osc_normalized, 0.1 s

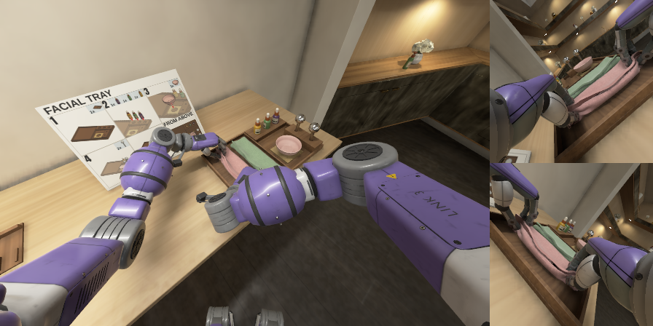R 468 1 31, 36 -16 -92, 84 -38 40, 4, tips 12 38 124, 21 55 126, 4 57 126, -13 50 122. L 599 124 32, 21 -34 -92, -47 79 -40, 4, tips 18 -38 123, 21 -58 126, 4 -58 125, -13 -53 121. Base. Head 3 51. Camera 158 4 520, 63 3 -77, 5 -100 0

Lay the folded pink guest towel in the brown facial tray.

[-0.012, 0.011, 0.010, 0.006, 0.025, 0.000, 0.26, -0.002, -0.088, 0.006, 0.001, 0.077, 0.001, -0.001, 0.067, 0.003, 0.000, 0.074, -0.002, -0.012, 0.012, 0.011, 0.025, 0.012, -0.006, 0.21, -0.004, 0.082, 0.006, 0.001, -0.061, 0.004, 0.000, -0.055, 0.004, 0.000, -0.061, -0.005, 0.000, 0.000, 0.000, 0.000, 0.000]
